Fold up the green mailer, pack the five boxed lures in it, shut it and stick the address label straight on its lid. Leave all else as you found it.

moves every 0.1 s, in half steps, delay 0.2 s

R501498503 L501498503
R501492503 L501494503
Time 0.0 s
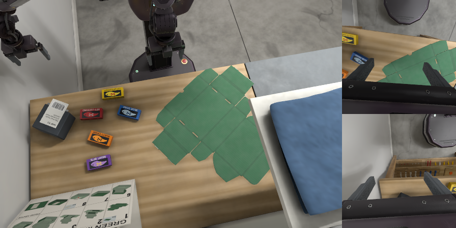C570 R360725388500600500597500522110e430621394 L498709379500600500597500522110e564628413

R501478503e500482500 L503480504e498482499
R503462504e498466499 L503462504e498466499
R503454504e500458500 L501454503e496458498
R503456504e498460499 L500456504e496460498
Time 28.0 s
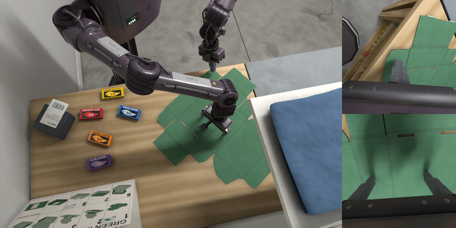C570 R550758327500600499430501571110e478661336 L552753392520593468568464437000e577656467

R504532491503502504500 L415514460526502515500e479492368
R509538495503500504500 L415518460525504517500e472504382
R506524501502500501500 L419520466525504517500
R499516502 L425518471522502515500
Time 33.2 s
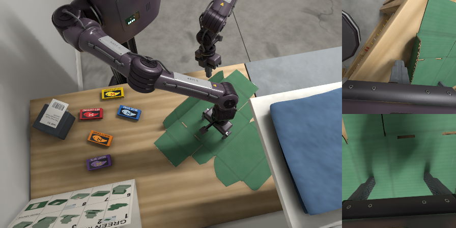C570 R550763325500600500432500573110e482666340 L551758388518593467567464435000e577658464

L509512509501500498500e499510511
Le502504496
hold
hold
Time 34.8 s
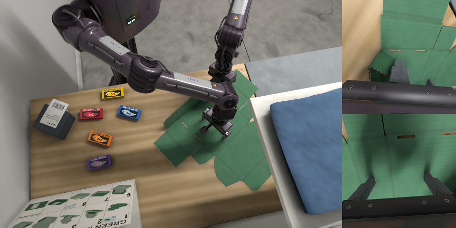C570 R550763325500600500432500573110e482666340 L555752363504596473569477431000e575657447

L457514506499502511500
L468512507499502506500
L482506505500500504500
hold
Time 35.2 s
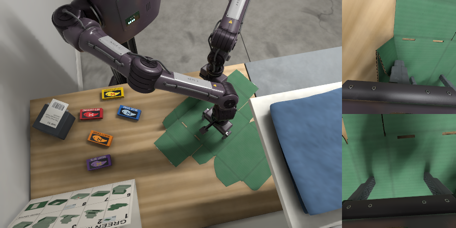C570 R550763325500600500432500573110e482666340 L545755364497596473569482430000e575660445

L498500499500500500500
hold
hold
L500498500
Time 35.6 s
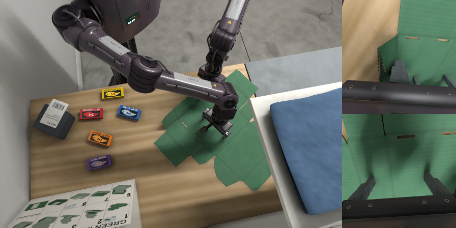C570 R550763325500600500432500573110e482666340 L545755364497596473569483430000e575660445

L508488497
L519474493e498484499
L536450495504498500500e496466503
L549432499508494502500
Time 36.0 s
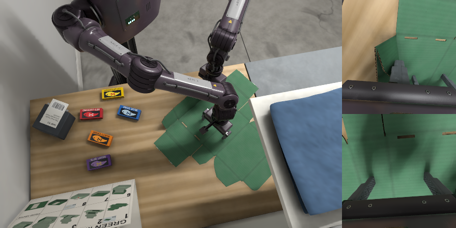C570 R550763325500600500432500573110e482666340 L547752363497596473569483430000e575658446

L560438509509476504500
L568458519509458504500
L574482522509444504500
L575502518508434506500
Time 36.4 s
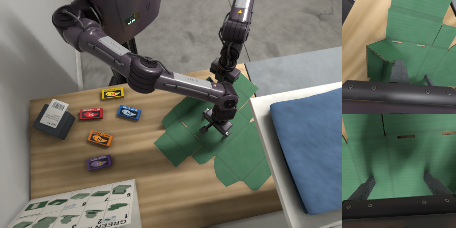C570 R550763325500600500432500573110e482666340 L558741364498598478578488439000e574653449

L574520507509430509500e500514487
L573528495509430509500e496516467
L571534485508430506500e492524452
L572538479508430506500e486528440
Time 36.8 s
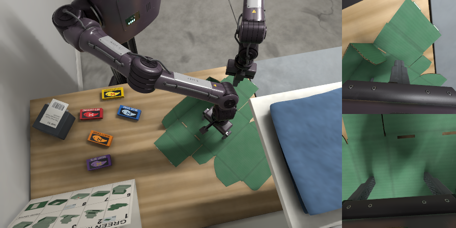C570 R550763325500600500432500573110e481666340 L577743367502599486600497491000e575655448

L572538474510430507500
L569536471511434505500e466532409
L555530473510446502500e458520407
L540524477509458500500e452520411
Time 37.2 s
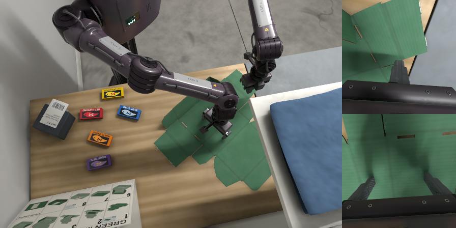C570 R550763325500600500432500573110e481666340 L593752361502600495590501543000e570661433

L534522479509464500500e435534405
L524528483504474500500e440548421
L511530485501488498500e451548445
L501526498e468536469
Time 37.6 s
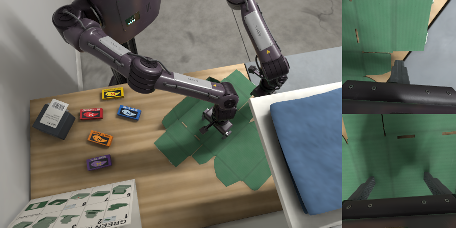C570 R550763325500600500432500573110e481666340 L601758356501600501575499566000e558668415

hold
hold
hold
hold
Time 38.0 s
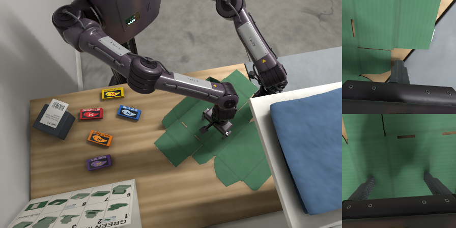C570 R550763325500600500432500573110e481666340 L602761355501600501574498567000e555671412

hold
L495500506
L494498508
L494498508500498500500
hold
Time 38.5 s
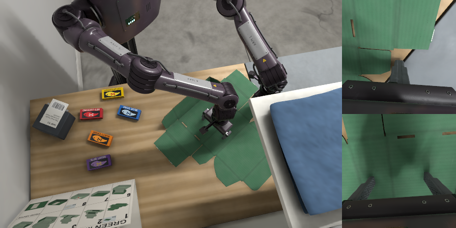C570 R550763325500600500432500573110e481666340 L602761356502600501574498567000e556671413

hold
L495508502
L494514499500502500500
L492514498
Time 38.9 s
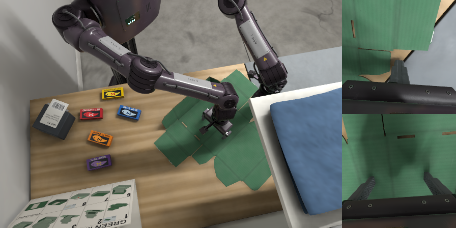C570 R550763325500600500432500573110e481666340 L602762356501600501574498568000e556671413

L490508498
L488504497
L485504495
L482504491
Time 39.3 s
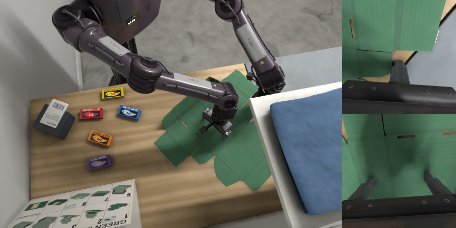C570 R550763325500600500432500573110e481666340 L601764355502600501574498567000e554673411

L480502491
L485498495499500502500
L486490498496500505500
L486484498490500511500
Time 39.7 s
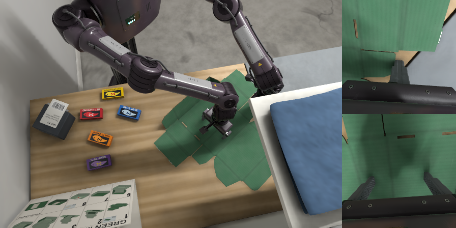C570 R550763325500600499432500573110e482666340 L600764354502600502574497568000e553674410

L486480498486502515500
L483478494484502519500
L479476492482500520500
L477478489481500522500
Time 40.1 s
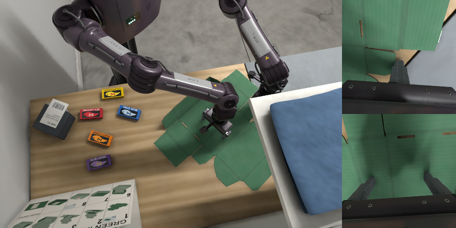C570 R550763325500600499432500573110e481666340 L599760353493600494574510567000e558670415

L476478486481502522500
L470478484481502522500
L466478479482502520500
L461482475489502515500
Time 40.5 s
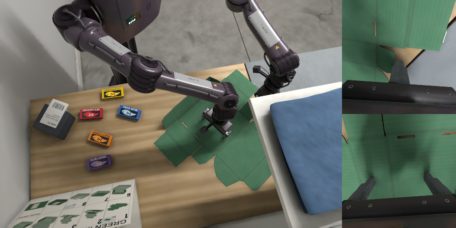C570 R550763325500600499432500573110e481666340 L597754352479596480570529565000e563669421

L456488470493502510500
L450492465495502506500
L458490467
L459498469500500500500
